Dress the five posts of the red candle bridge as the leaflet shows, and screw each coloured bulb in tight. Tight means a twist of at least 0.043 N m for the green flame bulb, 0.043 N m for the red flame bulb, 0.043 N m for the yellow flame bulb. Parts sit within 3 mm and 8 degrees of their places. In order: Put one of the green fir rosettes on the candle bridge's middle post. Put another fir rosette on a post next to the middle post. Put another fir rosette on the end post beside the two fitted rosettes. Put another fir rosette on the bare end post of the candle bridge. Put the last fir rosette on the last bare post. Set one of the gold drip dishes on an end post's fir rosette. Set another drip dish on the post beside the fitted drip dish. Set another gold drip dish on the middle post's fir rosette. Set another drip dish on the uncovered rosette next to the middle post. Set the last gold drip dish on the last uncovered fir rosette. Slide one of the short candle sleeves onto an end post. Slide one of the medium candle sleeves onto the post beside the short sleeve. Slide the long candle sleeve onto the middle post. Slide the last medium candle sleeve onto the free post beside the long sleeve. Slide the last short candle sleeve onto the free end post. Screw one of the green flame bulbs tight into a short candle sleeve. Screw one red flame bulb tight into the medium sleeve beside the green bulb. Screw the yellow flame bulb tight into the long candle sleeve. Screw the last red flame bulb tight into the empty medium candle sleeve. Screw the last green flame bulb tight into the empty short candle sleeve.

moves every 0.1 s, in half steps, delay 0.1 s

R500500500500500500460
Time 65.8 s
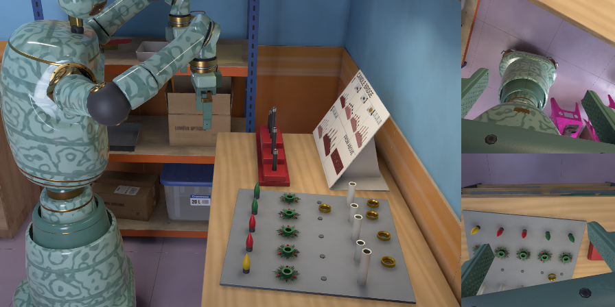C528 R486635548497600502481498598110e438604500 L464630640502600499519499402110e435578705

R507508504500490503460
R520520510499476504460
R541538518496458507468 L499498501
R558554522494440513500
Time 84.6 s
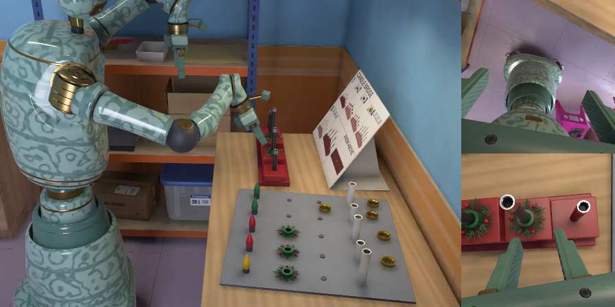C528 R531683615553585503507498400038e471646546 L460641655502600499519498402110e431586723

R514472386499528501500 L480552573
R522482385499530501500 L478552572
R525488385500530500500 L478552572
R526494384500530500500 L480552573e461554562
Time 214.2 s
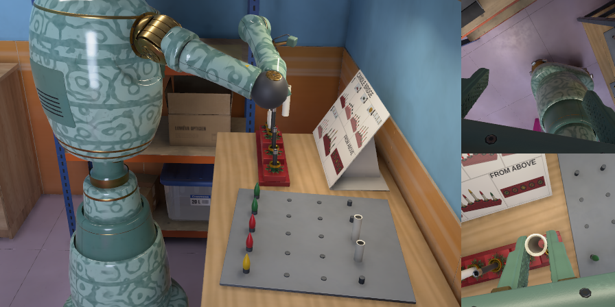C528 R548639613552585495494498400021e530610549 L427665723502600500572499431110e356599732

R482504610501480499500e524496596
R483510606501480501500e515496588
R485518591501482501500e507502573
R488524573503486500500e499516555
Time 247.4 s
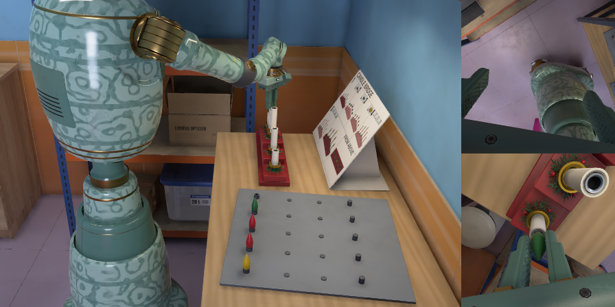C528 R541684683500600496417498444018e511626618 L427665723502600500572499431110e356599732

R501500501501608501500
R501500501501608499500
R501500501501608499500e499502499
R501500501500608500500
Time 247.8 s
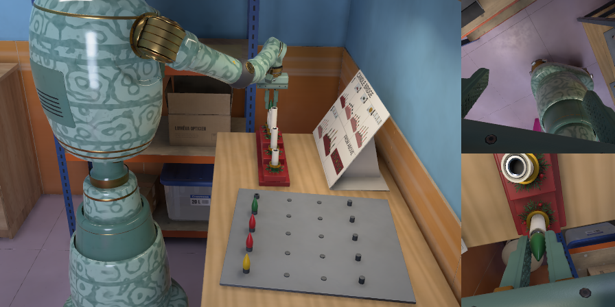C528 R541684684497600497402498520018e510627619 L427665723502600500572499431110e356598732

R503500500500610500500
R503500500501608499500
R503500500501608499500
R503500500501608499500
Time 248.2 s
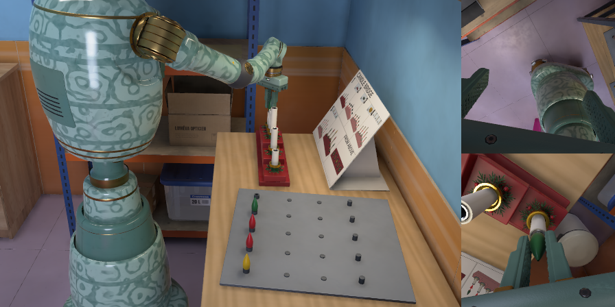C528 R541684684496600500445498584018e509627620 L427665723502600500572499431110e356598732

R503500500500608500500
R503500500500608500500
R503500500501610499500
R503500500500604497500e497504500
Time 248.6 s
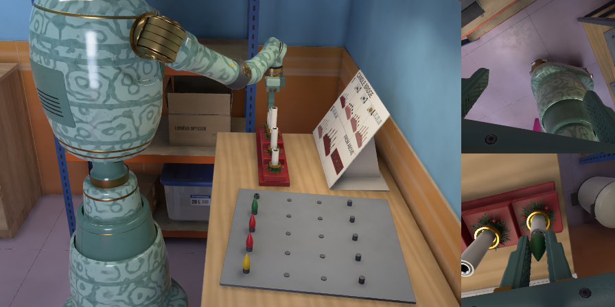C528 R541684685497600503521498598018e507629620 L427665723502600500572499431110e356598732

R503500500500580500500
R503500500500544500514
R503500500501478499509
R501500499501420499500
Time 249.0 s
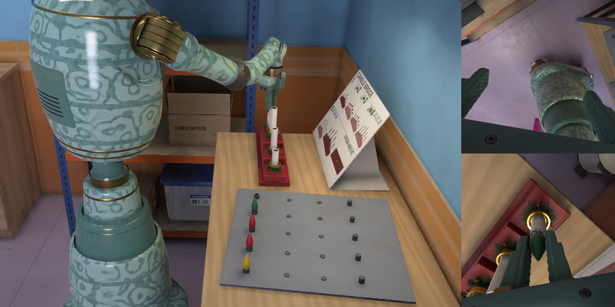C528 R541684685499600503562498578031e507628621 L427665723502600500572499431110e356599732

R500500497500392500500
R500498500500386500500
R500498500500386500500
R500498500500386500500
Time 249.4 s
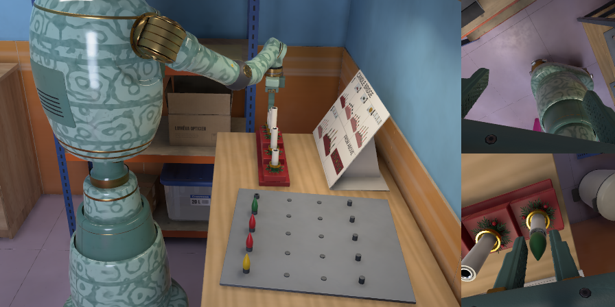C528 R541684685497600502489498599027e508628620 L427665723502600500572499431110e356598732

R499500499500386500500
R499500499500386500500
R499500499500388500500
R501498499500388500500
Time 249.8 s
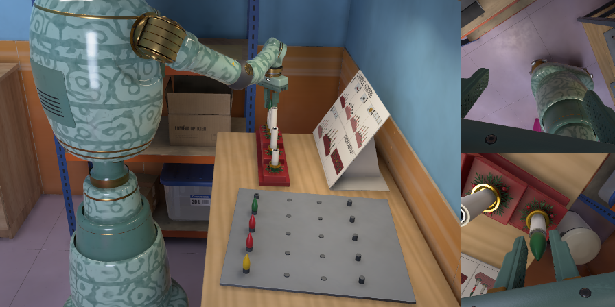C528 R541684684497600500425498567027e509627619 L427665723502600500572499431110e356599732

R500498500500386500500
R500498500500386500500
R499498499500386500500
R499498499500386500500
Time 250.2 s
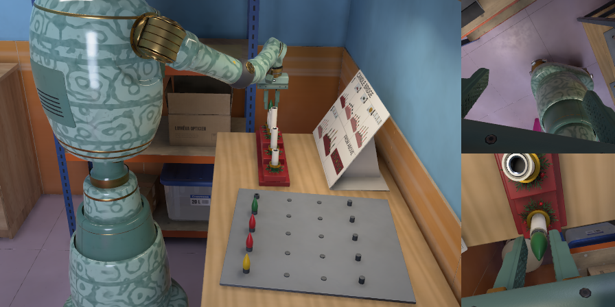C528 R541684684498600497402498479027e510626619 L427665723502600500572499431110e356599732

R500498500500386500500
R500500500500388500500
R501500499500386500500e510492495
R501500499500386500500
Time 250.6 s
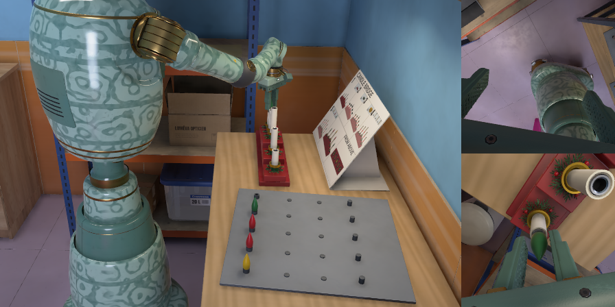C528 R542684684501600497450497413027e512625618 L427665723502600500572499431110e356599732

R500498500500388500500
R499498499500388500500
R499498499501388501500
R500500500501386501500
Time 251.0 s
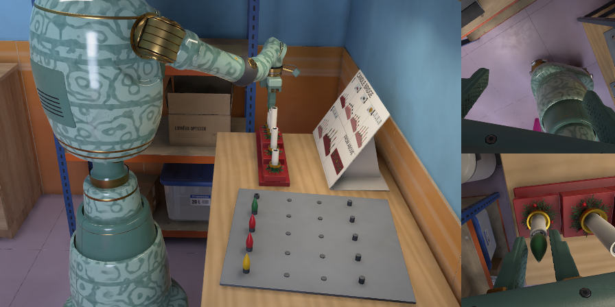C528 R542684684503600498530497405027e513624618 L427665723502600500572499431110e356599732

R501500499500386500500
R499500499500390500500
R499498499500408500500
R500498500501432499500
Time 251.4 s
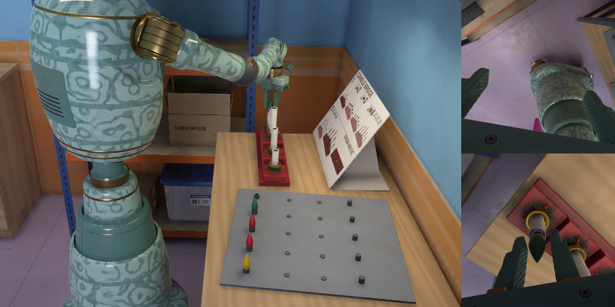C528 R542684684503600501590498456027e513624618 L427665723502600500572499431110e356599732

R500498500500462500500
hold
hold
R499500499501502501487
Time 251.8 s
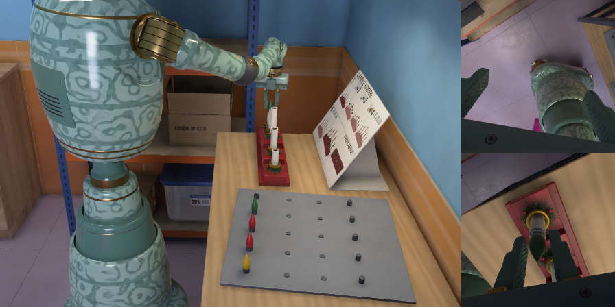C528 R542684685503600501598498479027e513624618 L427665723502600500572499431110e356599732

hold
R501500499501500499500
hold
R501500499500500500494
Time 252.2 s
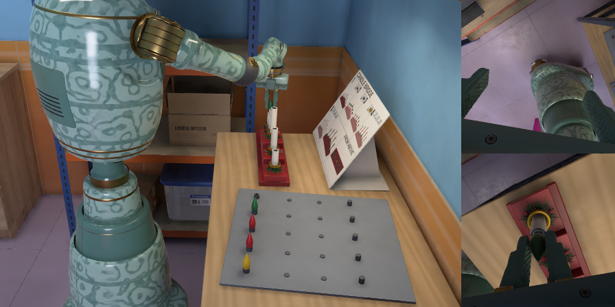C528 R542684685503600502598498478018e513624617 L427665723502600500572499431110e356599732

hold
hold
R501500499500546500500
R501500499500594500500
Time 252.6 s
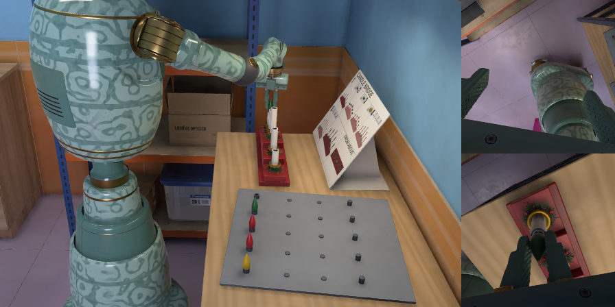C528 R542684685502600502597498475018e513624618 L427665723502600500572499431110e356599732

R501500499499614499500
R501500499500614500500
R501500499500612500500
R501500499500612500500
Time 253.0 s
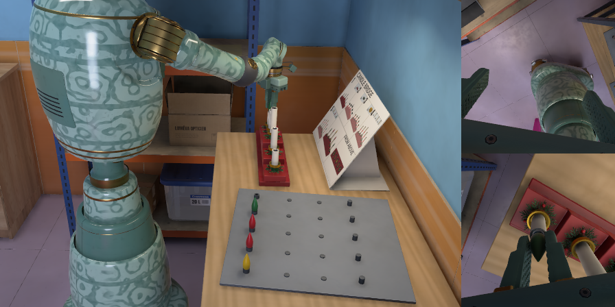C528 R542684684503600500548498412018e512625618 L427665723502600500572499431110e356599732

R501500499500614500500e500498500
R500500500500614500500
R500500500500614500500
R500500500500614500500
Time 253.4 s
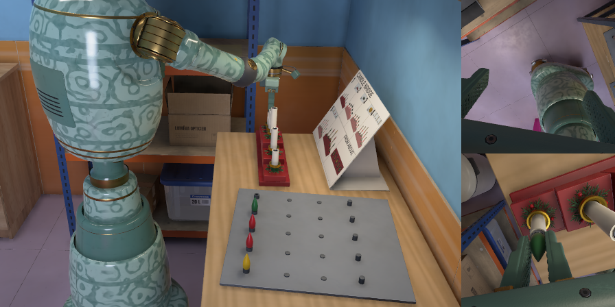C528 R542684683502600497467498406018e512625618 L427665723502600500572499431110e356598732

R500500500500614500500
R500500500500614500500
R500500500500612500500
R501500501500614500500
